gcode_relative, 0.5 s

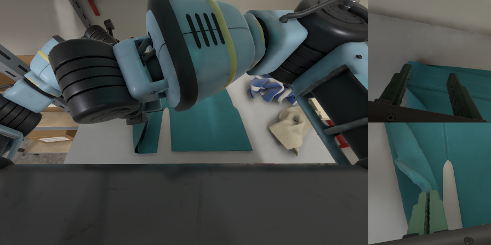R 403 111 898, 45 7 -89, 17 -98 1, 3. L 739 245 811, 68 -3 -73, -5 -100 -1, 52. Base. Head 0 63. Camera 207 0 1190, 46 0 -89, 0 -100 0

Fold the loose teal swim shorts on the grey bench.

T1 G91 G1 X0.0 Y0.0 Z0.0 A0.0 B0.0 C0.0 S0.0
T2 G91 G1 X7.1 Y-4.4 Z-26.2 A0.0 B0.2 C0.0 S52.1
